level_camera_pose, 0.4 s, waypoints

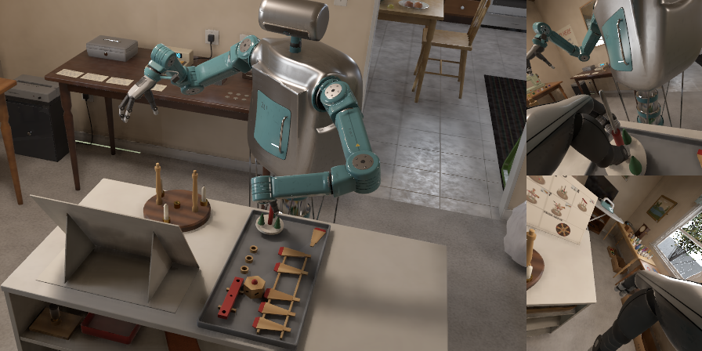R -381 927 1863, 0 100 0, -83 0 -56, 96, tips 15 -12 123, 21 106 124, 4 106 125. L 86 1048 1514, 36 89 26, 44 8 -89, 33, tips 15 -23 124, 21 -71 125, 4 -71 125. Base. Camera 1157, 3 53 85, 100 -6 0
R405732716500600500417500444096t500500500i500500500m500500500 L522762629536589526544508411033t500500500i500500500m500500500 B500500500

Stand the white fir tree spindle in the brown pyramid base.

L521762629536589526544508411021t500494500i500506500m500509500
